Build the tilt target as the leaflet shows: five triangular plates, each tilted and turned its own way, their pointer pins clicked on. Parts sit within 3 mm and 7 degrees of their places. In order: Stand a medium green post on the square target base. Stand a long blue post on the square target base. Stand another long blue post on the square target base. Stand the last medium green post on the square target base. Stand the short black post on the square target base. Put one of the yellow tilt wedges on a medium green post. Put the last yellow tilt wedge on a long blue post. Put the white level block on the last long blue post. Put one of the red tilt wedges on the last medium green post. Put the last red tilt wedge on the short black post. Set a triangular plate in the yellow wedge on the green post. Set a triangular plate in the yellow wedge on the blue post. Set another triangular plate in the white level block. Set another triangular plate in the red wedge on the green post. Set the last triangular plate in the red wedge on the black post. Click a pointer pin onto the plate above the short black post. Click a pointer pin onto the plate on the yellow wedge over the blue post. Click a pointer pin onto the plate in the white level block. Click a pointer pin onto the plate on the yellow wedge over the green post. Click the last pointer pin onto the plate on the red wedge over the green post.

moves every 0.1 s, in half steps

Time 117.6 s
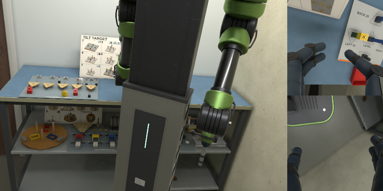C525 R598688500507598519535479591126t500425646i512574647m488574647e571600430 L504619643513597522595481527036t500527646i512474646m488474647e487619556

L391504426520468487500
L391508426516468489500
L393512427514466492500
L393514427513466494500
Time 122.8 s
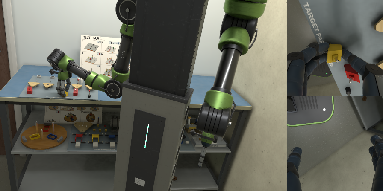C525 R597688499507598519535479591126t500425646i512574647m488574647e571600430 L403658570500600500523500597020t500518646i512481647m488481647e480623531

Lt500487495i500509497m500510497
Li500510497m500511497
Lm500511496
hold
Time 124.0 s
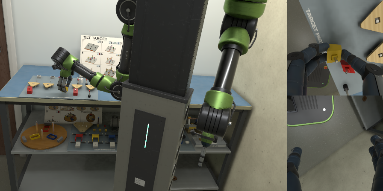C525 R597688499508598519535479591126t500425646i512574647m488574647e571600430 L404651571485598515526490596019t500517645i512481647m488482647e487623529

L521456518531516534500
L524458525527520532500
L528462530525526532500
L529466533521530530500
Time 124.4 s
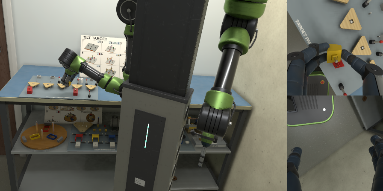C525 R598688499507598519535479591126t500425646i512574647m488574647e571600430 L408643576469589533541481589019t500517645i512481647m488482647e498623526

L530468531518532531500
L530472531515534529500
L532476532512536529500
L529478533511538528500
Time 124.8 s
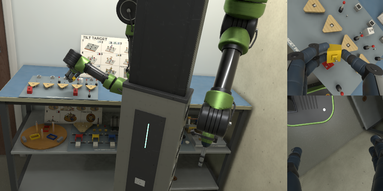C525 R598688499507598519535479591126t500425646i512574647m488574647e571600430 L413638582462579548562483577019t500517645i512481647m488482647e503622525

L530480531508538529500
L530482531505538529500
L530482531505538529500
L532482532505538529500
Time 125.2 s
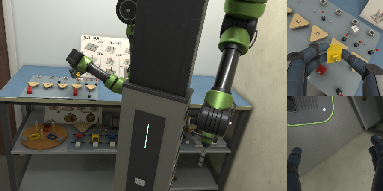C525 R598688499507598519535479591126t500425646i512574647m488574647e571600430 L418635588461570559580494560019t500517645i512481647m488482647e505622524

L532484532503538528500
L532484532502536530500
L533486533502536530500
L535486534502536530500
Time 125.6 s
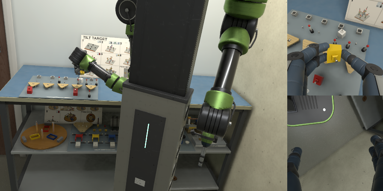C525 R598688499507598519535479591126t500425646i512574647m488574647e571600430 L424632594463563569591509541019t500517645i512481647m488482647e506622523

L535486534501538532500
L535486534501538532500
L535486534501536532500
L537488535500536531500
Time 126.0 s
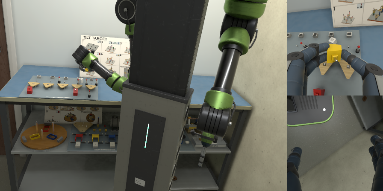C525 R598688499507598519535479591126t500425646i512574647m488574647e571600430 L430629600468555577594527520019t500517645i512481647m488482647e506622521

L538488536500536531500t500490496i500510496
L538488536501536532500
L538488536500536533500
L538488536498536532500
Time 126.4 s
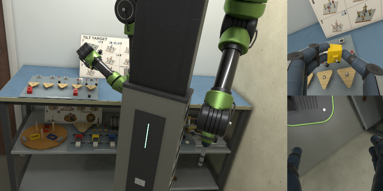C525 R598688499507598519535479591126t500425646i512574647m488574647e571600430 L437627607475550583589546500019t500518645i512482646m488482646e504622520

L540488537498534532500
L540490537498534532500
L541490536500534533500
L541490536499534535500
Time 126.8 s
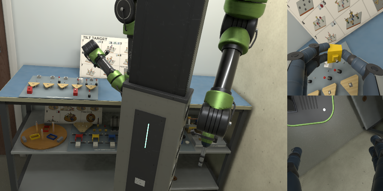C525 R598688499507598519535479591126t500425646i512574647m488574647e571600430 L443626613482547586578560484019t500518645i512482646m488482646e502622519

L541490536497534534500
L543492537497534534500
L543492537497534534500
L543492537497534534500
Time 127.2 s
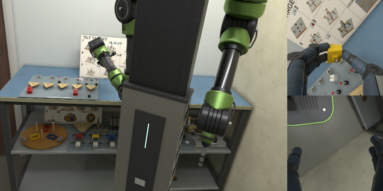C525 R598688499507598519535479591126t500425646i512574647m488574647e571600430 L451624620491545589556576467019t500518645i512482646m488482646e499623519

L541492536497534534500
L543492537497534534500
L544494535497534534500
L544494535497532534500
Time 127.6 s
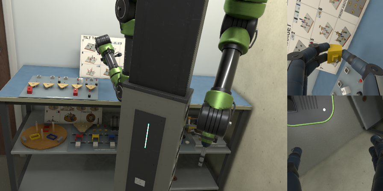C525 R598688499507598519535479591126t500425646i512574647m488574647e571600430 L459623627500546589531584456019t500518645i512482646m488482646e495623521

L544494535497532534500
L544494535497532534500
L544494535496534536500
L542494534496534536500
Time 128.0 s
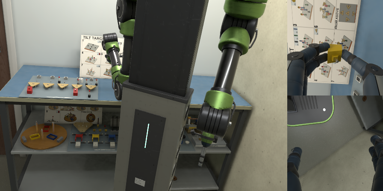C525 R598688499507598519535479591126t500425646i512574647m488574647e571600430 L467622633507549587503587451019t500518645i512482646m488482646e492623525

L542494534497534534500
L542496534497532534500
L545496533497532534500
L543496532497532534500
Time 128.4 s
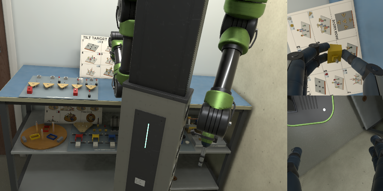C525 R598688499507598519535479591126t500425646i512574647m488574647e571600430 L474622639514553584475584451019t500518645i512482646m488482646e490623530

L543494532497534534500
L543496532497534534500
L544496531497534534500
L544498531497534534500
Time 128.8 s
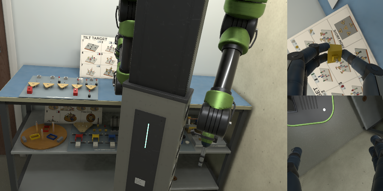C525 R598688500507598519535479591126t500425646i512574647m488574647e571600430 L482621645519558579449575458019t500518645i512482646m488482646e489623536

L543496530497534534500
L543496530498534532500
L543496530498534532500
L544498528498536532500
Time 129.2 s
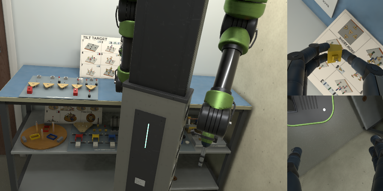C525 R598688500507598519535479591126t500425646i512574647m488574647e571600430 L490621651523564574427561470019t500518645i512482646m488482646e490622542

L543498530498536532500
L544498528498536532500
L544498528498536532500
L542498527498536532500
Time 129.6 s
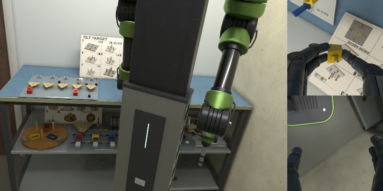C525 R598688500507598519535479591126t500425646i512574647m488574647e571600430 L497621656525570567411545487019t500518645i512482646m488482646e492621548

L542498527498536529500
L542500527498536529500
L542498527498536529500
L543500525498538529500
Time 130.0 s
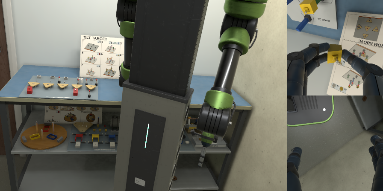C525 R598688500507598519535479591126t500425646i512574647m488574647e571600430 L505621661526576560404527507019t500518645i512482646m488482646e494620553

L542498524498538529500
L542500524497538527500
L542500524497538527500
L542500524497540527500
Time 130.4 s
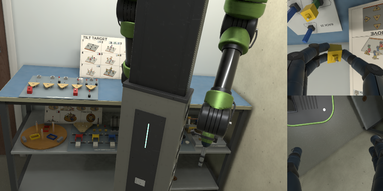C525 R598688500507598519535479591126t500425646i512574647m488574647e571600430 L512622665526582552405511529019t500518645i512482646m488482646e497618558

L540500523498538525500
L528500516498526518500
hold
hold
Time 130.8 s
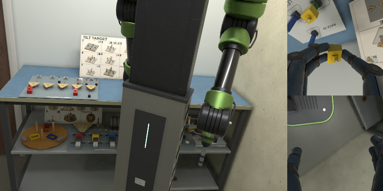C525 R598689500507598519535479591126t500425646i512574647m488574647e571600430 L517622668525585547410503543019t500518645i512482646m488482646e499617562

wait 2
L499498497
L500498496
L499498494
hold
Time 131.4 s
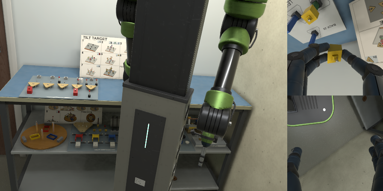C525 R598688500507598519535479591126t500425646i512574647m488574647e571600430 L517622668525585547410503543019t500518645i512482646m488482646e499617561

hold
hold
L515498507499514509500
L528500516496528517500
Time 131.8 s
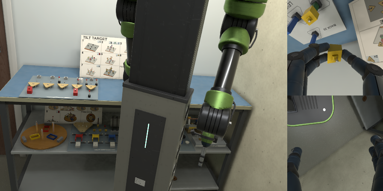C525 R598688500507598519535479591126t500425646i512574647m488574647e571600430 L517622668525585546410502544019t500518645i512482646m488482646e499617562

L541500521495538523500
L543502522495542523500
L543502522495542523500
L542502520495542523500
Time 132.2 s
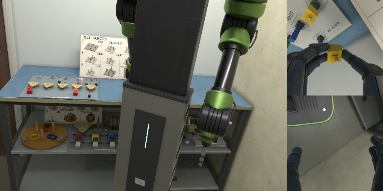C525 R598689500507598519535479591126t500425646i512574647m488574647e571600430 L524623672523590537424492565019t500518645i512482646m488482646e502614567

L542502520495542523500
L542502520496542521500
L542502520494542520500
L545504519493542519500
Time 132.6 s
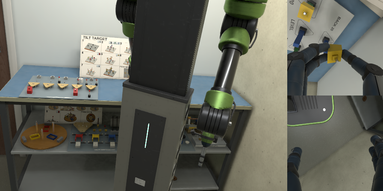C525 R598689500507598519535479591126t500425646i512574647m488574647e571600430 L533624676518594527448485584019t500518645i512482646m488482646e506611572

L549504520490542520500
L553506522488542519500
L560508524485540519500
L566510523483538520500
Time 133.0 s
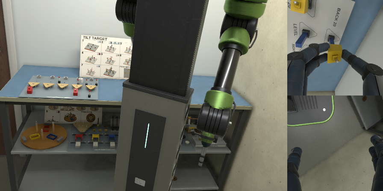C525 R598689500507598519535479591126t500425646i512574647m488574647e571600430 L542626680512598515472488595019t500518645i512482646m488482646e510606579

L570512524480532520500
L570516521478526519500
L560518514483516515500
L545520507488508511500
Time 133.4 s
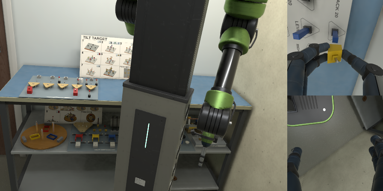C525 R598689500507598519535480591126t500425646i512574647m488574647e571600430 L554629684502600502487498599019t500518645i512482646m488482646e518595589

L525512502494502506500
L510504499
hold
hold
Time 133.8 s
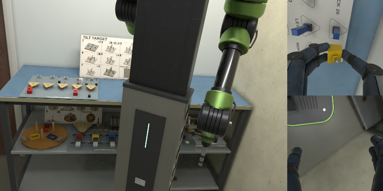C525 R598688500507598519535479591126t500425646i512574647m488574647e571599430 L556630684500600500488500599019t500518645i512482646m488482646e521592591

L492500497
L483504496498502499500
L472510496
L467514496497504498500
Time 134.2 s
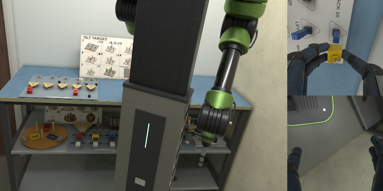C525 R598689500507598519535479591126t500425646i512574647m488574647e571599430 L553632684501600499488501599019t500518645i512482646m488482646e520593590

L472516496497504498500
L482514498
L494510498
L498506499t500490497
